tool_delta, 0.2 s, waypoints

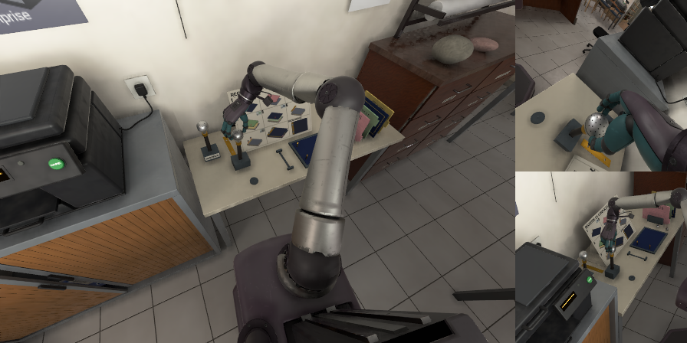R -83 564 577, 0 100 0, -84 0 -55, 50, tips 15 14 124, 23 79 126, 7 79 125, -10 40 66, -21 39 60. Camera 776, 0 82 57, 100 0 0

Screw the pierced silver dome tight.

R500500500500500500492t500504500i500495500m500495500r500500500l500500500
